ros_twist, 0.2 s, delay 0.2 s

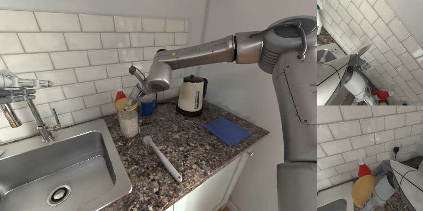R 677 -211 185, 35 57 -74, 83 -56 -3, 67, tips 9 -6 134, 17 106 136, 7 48 68, -11 46 60. L 619 63 333, 46 -85 -26, -79 -52 33, 104, tips 9 10 133, 25 -112 135, 7 -113 135, -11 -113 131. Camera 133 -47 465, 75 -45 -48, -52 -86 0

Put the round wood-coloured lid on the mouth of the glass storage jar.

right_twist: {linear: {x: -0.011, y: 0.008, z: 0.057}, angular: {x: 0.00, y: 0.00, z: 0.00}}
right_gripper: {position: 0.068}
right_thumb: {thumb_x: 0.000, thumb_y: -0.005, thumb_z: 0.000}
right_index: {index_x: 0.000, index_y: 0.000, index_z: 0.000}
right_middle: {middle_x: 0.000, middle_y: 0.000, middle_z: 0.000}
right_ring: {ring_x: 0.000, ring_y: 0.000, ring_z: 0.000}
left_twist: {linear: {x: 0.000, y: 0.000, z: 0.000}, angular: {x: 0.00, y: 0.00, z: 0.00}}
left_gripper: {position: 0.104}
left_thumb: {thumb_x: 0.000, thumb_y: 0.000, thumb_z: 0.000}
left_index: {index_x: 0.000, index_y: 0.000, index_z: 0.000}
left_middle: {middle_x: 0.000, middle_y: 0.000, middle_z: 0.000}
left_ring: {ring_x: 0.000, ring_y: 0.000, ring_z: 0.000}
